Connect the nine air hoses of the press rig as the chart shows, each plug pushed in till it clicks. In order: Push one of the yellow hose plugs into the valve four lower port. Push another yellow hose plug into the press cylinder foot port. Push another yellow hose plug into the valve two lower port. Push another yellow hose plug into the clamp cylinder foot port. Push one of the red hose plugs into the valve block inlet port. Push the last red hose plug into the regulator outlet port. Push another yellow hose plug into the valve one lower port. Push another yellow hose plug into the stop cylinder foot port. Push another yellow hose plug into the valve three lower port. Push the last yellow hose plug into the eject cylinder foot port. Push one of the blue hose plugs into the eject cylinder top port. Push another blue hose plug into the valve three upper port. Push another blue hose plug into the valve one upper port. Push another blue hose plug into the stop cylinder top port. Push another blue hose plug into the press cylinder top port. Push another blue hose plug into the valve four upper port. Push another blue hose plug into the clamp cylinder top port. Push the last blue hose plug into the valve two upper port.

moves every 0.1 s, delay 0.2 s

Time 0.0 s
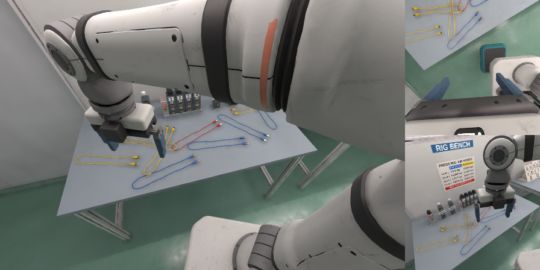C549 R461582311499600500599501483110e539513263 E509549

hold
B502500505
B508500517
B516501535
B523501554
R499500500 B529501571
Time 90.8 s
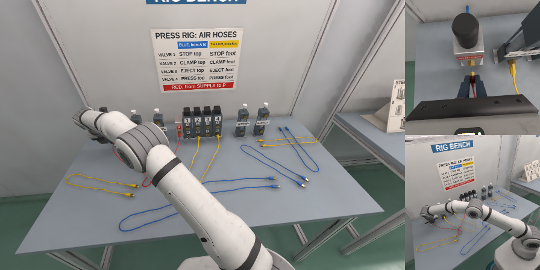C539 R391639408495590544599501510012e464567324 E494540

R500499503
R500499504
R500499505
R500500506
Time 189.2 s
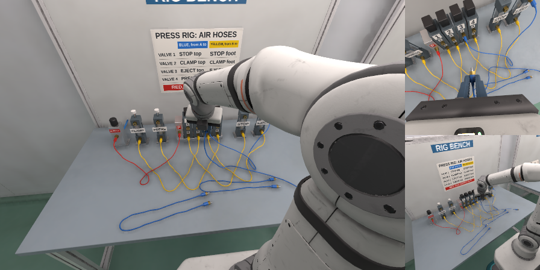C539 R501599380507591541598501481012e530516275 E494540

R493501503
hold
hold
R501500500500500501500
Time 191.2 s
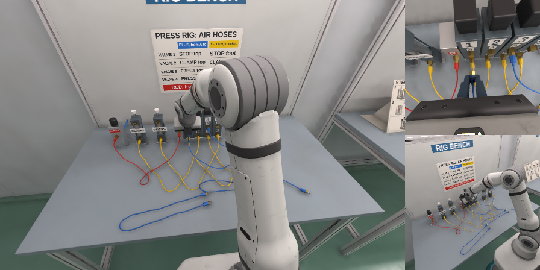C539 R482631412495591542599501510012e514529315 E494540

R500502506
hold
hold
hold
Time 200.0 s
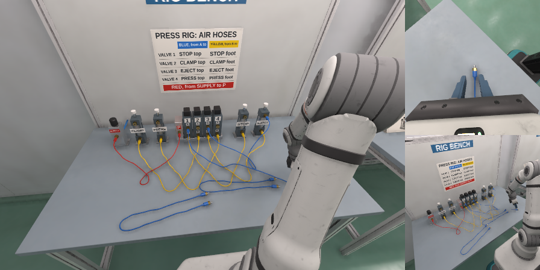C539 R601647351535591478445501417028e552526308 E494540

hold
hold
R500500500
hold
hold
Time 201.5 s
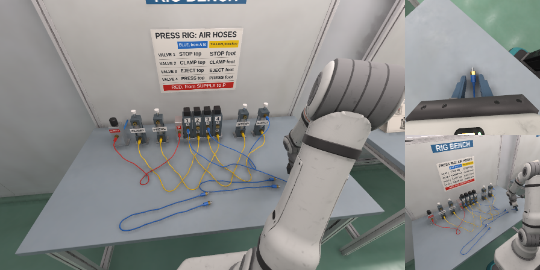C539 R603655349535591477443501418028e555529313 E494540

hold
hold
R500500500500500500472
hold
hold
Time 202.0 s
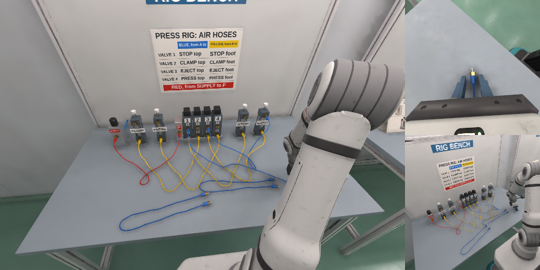C539 R603656349535591477443501418026e556529313 E494540

hold
hold
hold
hold
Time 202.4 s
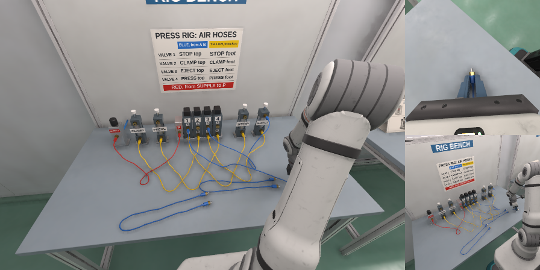C539 R603656349535591477443501418012e556529313 E494540

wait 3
R499491500500498500500
R498479501500494500500
R496467504500489500500
R493462507500486500500
R491462510500484500500
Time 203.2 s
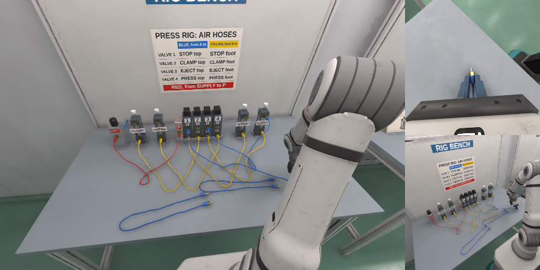C539 R602647350537591480450501413012e552525307 E494540

R491465512499482500500
R490470516500482500500
R489473518500482500500
R489475519500481500500
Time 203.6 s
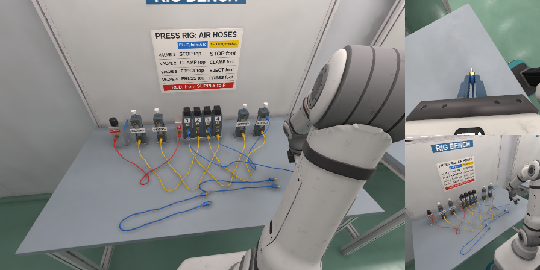C539 R599634354541591489471501404012e546521299 E494540

R490477519500481500500
R489480519500482500500
R489483518500482500500
R487487518500482501500
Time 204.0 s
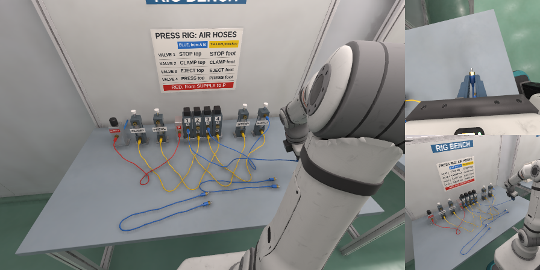C539 R594622364542591502502501400012e541519291 E494540

R486489518500482501500
R484490519500482500500
R483490520500482500500
R484490520501481500500
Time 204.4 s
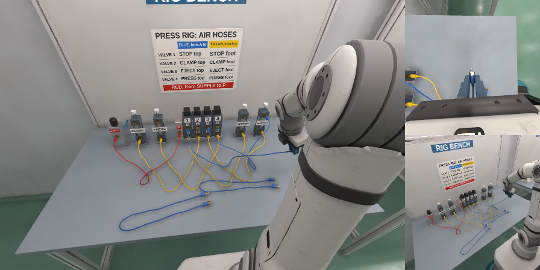C539 R588617372540591513529501404012e539518288 E494540

R484491520501481500500
R484491520500482500500
R483493521500482500500
R483494521500482500500
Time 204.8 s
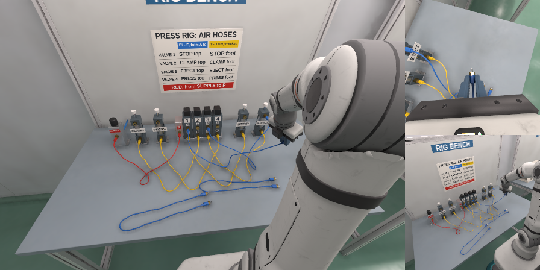C539 R581613381535591524554501416012e537518288 E494540

R483495521500481500500
R484497521500481501500
R485499520500482501500
R486499520501482500500
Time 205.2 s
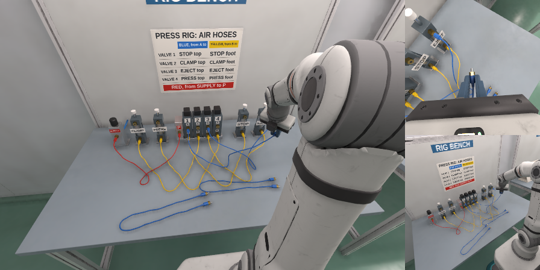C539 R574611390527591532576501435012e537518290 E494540

R486501520501482500500
R487501520500482500500
R487502519500481500500
R485502519500481500500
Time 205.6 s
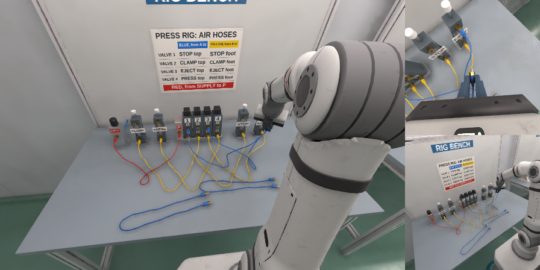C539 R568611399517591538590501457012e538519294 E494540

R485503519500482501500
R485505521500482501500
R485506522500481500500
R484508523500481500500
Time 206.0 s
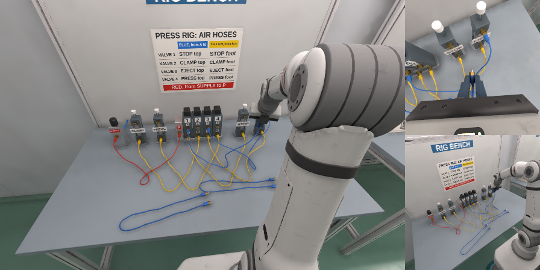C539 R562613408506591541599501484012e539521301 E494540

R485510523500483500500
R490512522500488500500
R495511521500494500500
R497508518500497500500
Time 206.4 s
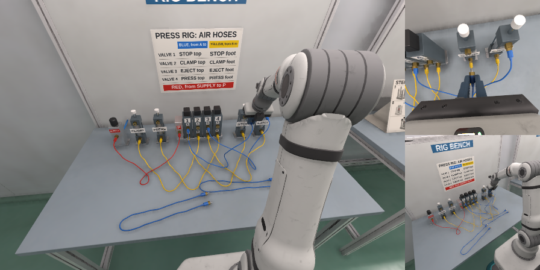C539 R556617418496591541600501508012e540525310 E494540

R498506514
R500503507
hold
hold
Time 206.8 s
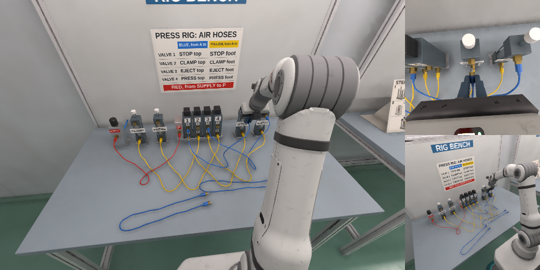C539 R555620424495591541599501511012e541528316 E494540

hold
hold
R499500502
R499500504
R499500504
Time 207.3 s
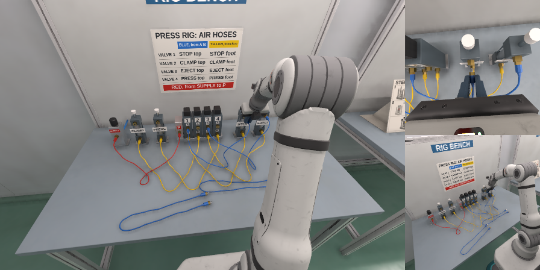C539 R555620424495591541599501510012e541528317 E494540

R498499503
R498499503
R499500504
R500500505
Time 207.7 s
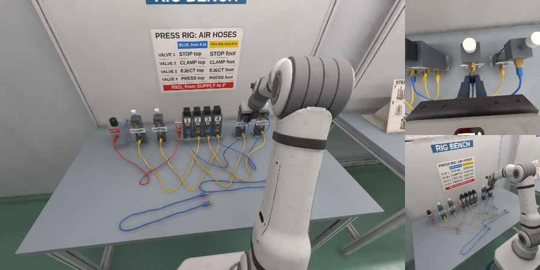C539 R554620426495591541599501510012e541529318 E494540

R498500505
R498500504
R498500504501500501500
hold
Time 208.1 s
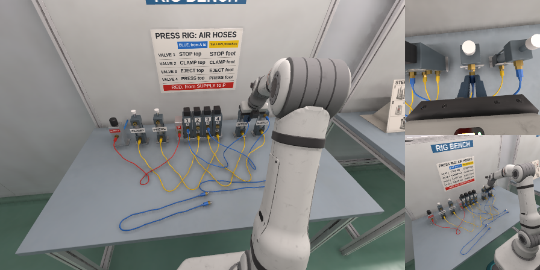C539 R555620427495591540600501510012e541529319 E494540

R498500503
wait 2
R498500505
R498500507
R498500508
R498500508
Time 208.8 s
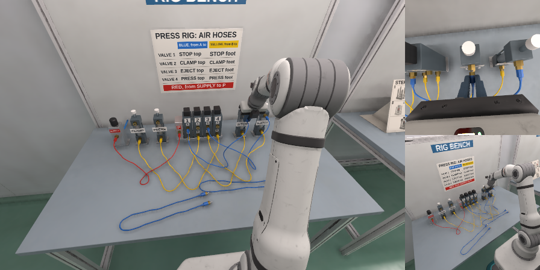C539 R554620427495592540600501510012e541530320 E494540

R498500507
R498500508
hold
hold
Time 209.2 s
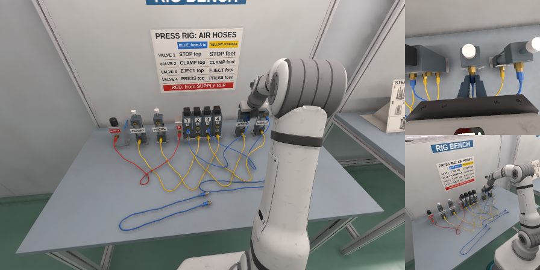C539 R554620429495592539600501510012e541530321 E494540

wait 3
R499500505
R500500502
R500500500
R501500499
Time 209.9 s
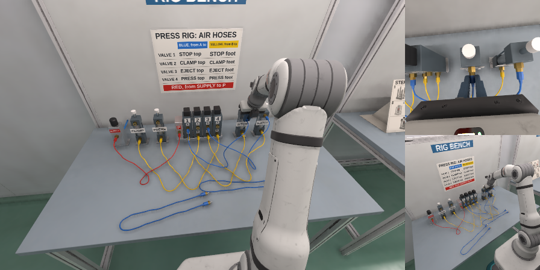C539 R555620428495591540599501510012e541530320 E494540

R501500497
hold
R501500496
hold
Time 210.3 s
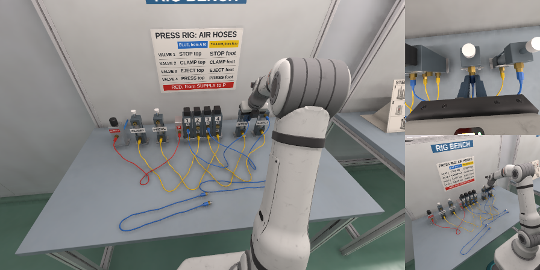C539 R555620428494591542599501510012e541529319 E494540

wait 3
R501499498
R501499499499500500516
R501499500
hold
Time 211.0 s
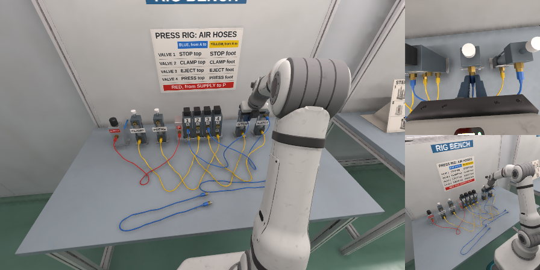C539 R555620428494591541599502510012e541530319 E494540

hold
hold
hold
R500491495
R501483489
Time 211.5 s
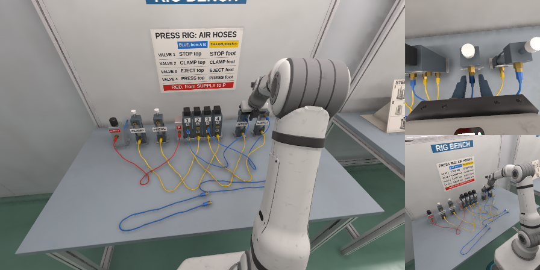C539 R555620428494591541599502510028e541530319 E494540

R504481479500504499500
R507484473500509500500
R511490473500513500500
R514495477500517500500
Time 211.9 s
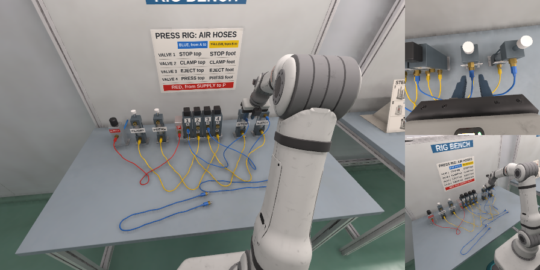C539 R556614421497591541600501506028e540525310 E494540

R513498479500518500500
R512499478500518500500
R512500475500518500500
R511502474500519500500
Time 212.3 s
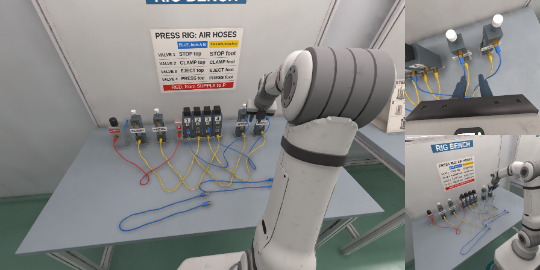C539 R561612411507591541598501481028e539522302 E494540

R510507473500519500500
R509511473500518500500
R509515473499518500500
R509519472499518500500
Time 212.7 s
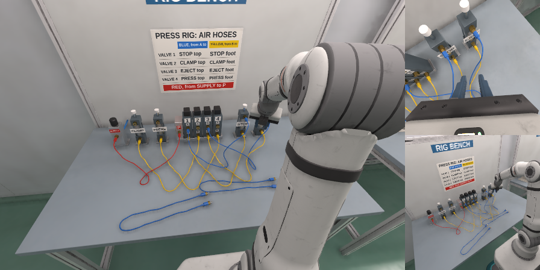C539 R566614399518591539589502455028e538519295 E494540

R508520473500518499500
R507519473500519499500
R506519473500519500500
R505521472500518500500
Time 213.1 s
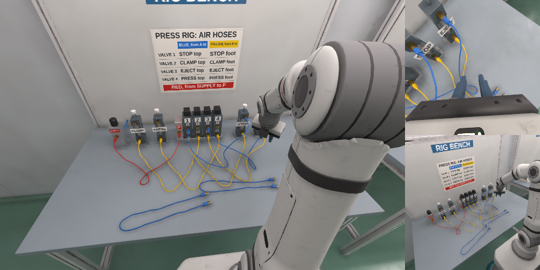C539 R569621387528591532574501433028e537519292 E494540

R505524472499518500500
R505527472499519500500
R504531473500519500500
R503533474500518500500
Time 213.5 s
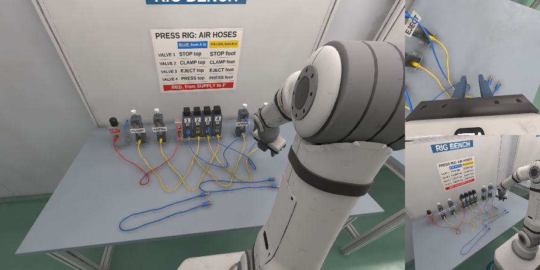C539 R571630377535591524556501417028e537519292 E494540

R503530478500515500500
R503525483500512501500
R503517488500509500500
R502511493500506500500
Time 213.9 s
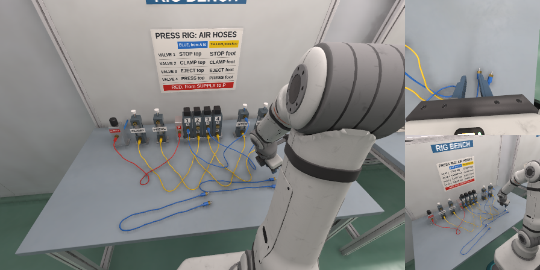C539 R573645365540591514531501405028e538521299 E494540

R501505497
R500502499
hold
hold
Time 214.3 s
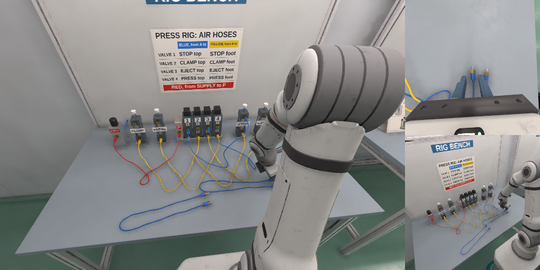C539 R574649362540591511523501403028e539521301 E494540

hold
R501502500500500500496
R502506501500501500500
R502510500500502500500
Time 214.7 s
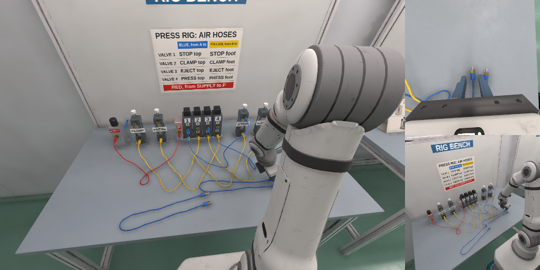C539 R574649362540591511524501403028e539522302 E494540

R503511500
R503511500500501500500
R503509500
R502506500500501500500
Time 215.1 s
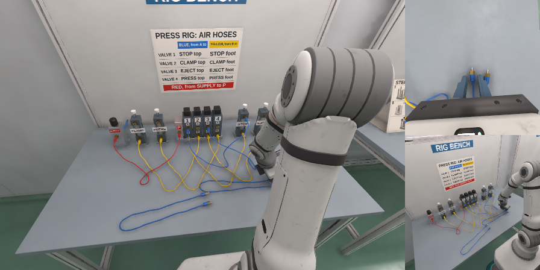C539 R575654362541591510521501402024e540523307 E494540

R501503500500501500500
hold
hold
R500500501500500500476
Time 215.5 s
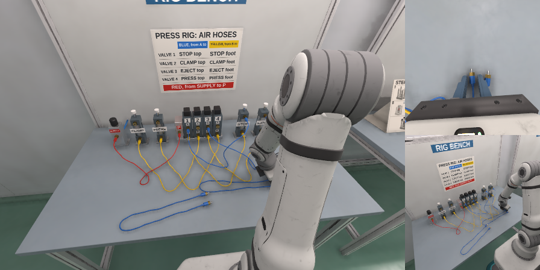C539 R575656362541591510520501402024e541524308 E494540

hold
hold
hold
hold
hold
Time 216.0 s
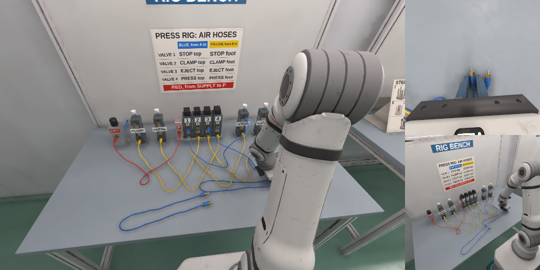C539 R575656363541591509520501402013e541524309 E494540

hold
hold
hold
hold
R499491499500498500500
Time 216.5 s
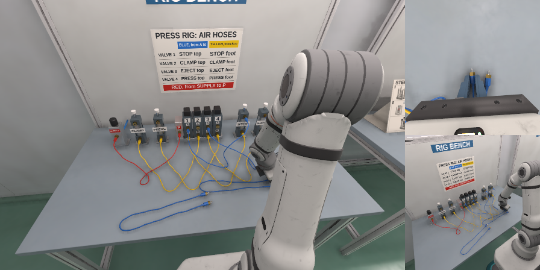C539 R575655363541591509520501402012e540524308 E494540

R498480498500496500500
R496466495500493500500
R493456492500490500500
R487453490500488500500
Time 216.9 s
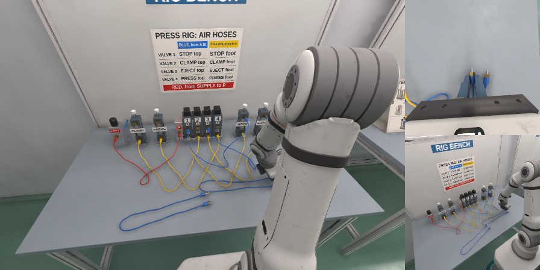C539 R574647362540591512526501403012e539521299 E494540

R482454488500487500500
R477457488499486500500
R473459488499486500500
R468462492500485500500
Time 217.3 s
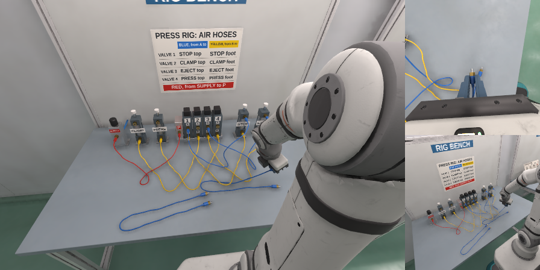C539 R567627357537591520544501410012e533516275 E494540

R464464497500484501500
R461467500499484501500
R458470502499485500500
R454476503500486500500
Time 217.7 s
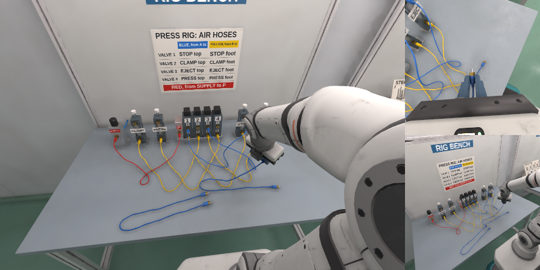C539 R552611355532591528564501423012e532517256 E494540

R452481504500486501500
R452487506500486501500
R451490508500486500500
R449495511500485500500
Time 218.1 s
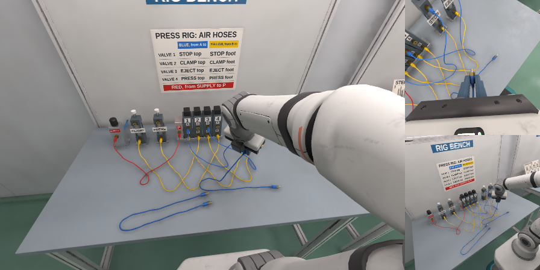C539 R532603357525591534579501438012e536518252 E494540

R448499514500485501500
R449500518500486501500
R450500520500487501500
R452501522500487501500
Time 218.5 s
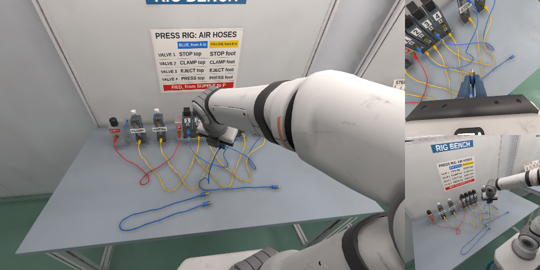C539 R511601362518591539590501456012e537516261 E494540

R454502524500487500500
R453503525500487500500
R451504525500488500500
R452504526500488501500
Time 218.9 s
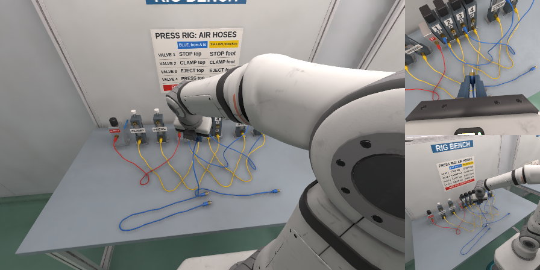C539 R491601372510591541597501474012e530516274 E494540

R455505526500489501500
R463506523501491501500
R471507519501493500500
R480505513500495500500
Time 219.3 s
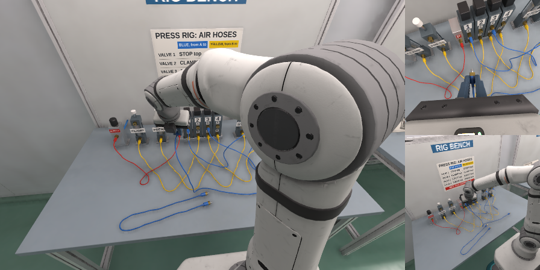C539 R472603382503591542599501490012e520518287 E494540

R487504509500496500500
R494502504
R498501501
hold
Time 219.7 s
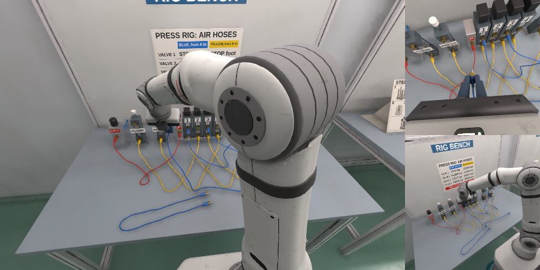C539 R466605386501591542600501496012e516520291 E494540

hold
hold
hold
R495502505500499500500
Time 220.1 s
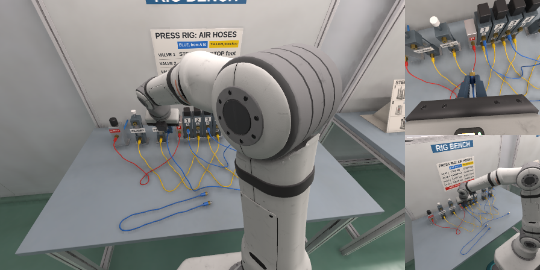C539 R466605387501591542600501496012e516520292 E494540

R488504511500497500500
R480508518500496500500
R475511523500495501500
R474513526500494501500
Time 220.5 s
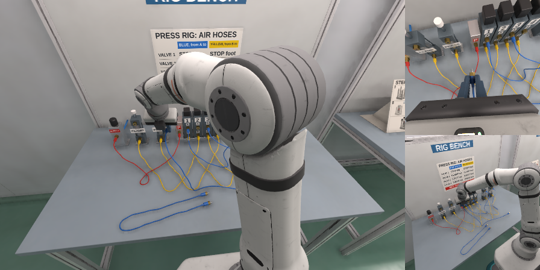C539 R461607391500591542600501499012e512522296 E494540

R475514528501494500500
R476515527501495500500
R478517525500496500500
R486515523500497500500
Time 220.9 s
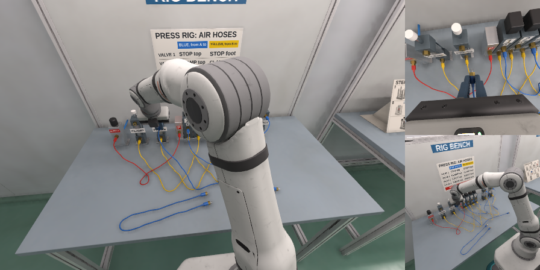C539 R450613403496591542600501508012e503528308 E494540

R495512521
R499507515
R499504510
R499502505
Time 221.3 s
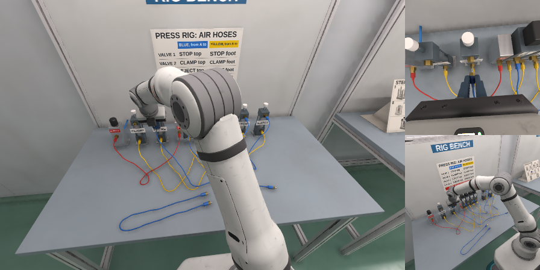C539 R446619411495591541599501510012e499534316 E494540

hold
hold
hold
hold
R499500502
